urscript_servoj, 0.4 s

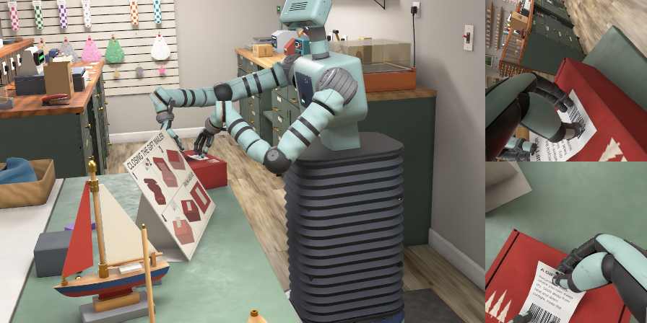R joints 77 25 -44 54 116 -107 72, 589 -35 128, -66 31 -68, 75 24 -62, 0, tips 13 33 105, 18 45 105, 4 46 105. L joints 50 13 -37 104 59 -93 11, 509 -57 99, 34 5 -94, -29 96 -6, 25, tips 11 -21 104, 17 -58 105, 3 -58 105. Torso joints 232. Base. Camera 793 2132 664, -19 -95 -26, -98 21 -4
servoj([1.3526, 0.4409, -0.7635, 0.9428, 2.0199, -1.8671, 1.2521]) # right
rq_move(254) # right
set_thumb([0.013, 0.033, 0.105]) # right
set_index([0.018, 0.045, 0.105]) # right
set_middle([0.004, 0.046, 0.105]) # right
servoj([0.8657, 0.2282, -0.6484, 1.8083, 1.0303, -1.6178, 0.1834]) # left
rq_move(177) # left
set_thumb([0.011, -0.021, 0.104]) # left
set_index([0.017, -0.058, 0.105]) # left
set_middle([0.003, -0.058, 0.105]) # left
set_torso([0.232])
set_base([0.000, 0.000, 0.0000])

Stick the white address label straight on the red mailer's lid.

servoj([1.3549, 0.4380, -0.7630, 0.9346, 2.0199, -1.8672, 1.2495]) # right
rq_move(131) # right
set_thumb([0.013, 0.014, 0.105]) # right
set_index([0.017, 0.073, 0.103]) # right
set_middle([0.004, 0.064, 0.105]) # right
servoj([0.8607, 0.2288, -0.6511, 1.7972, 1.0235, -1.6059, 0.1725]) # left
rq_move(175) # left
set_thumb([0.013, -0.021, 0.104]) # left
set_index([0.017, -0.058, 0.106]) # left
set_middle([0.003, -0.059, 0.105]) # left
set_base([0.000, 0.000, -0.0003])
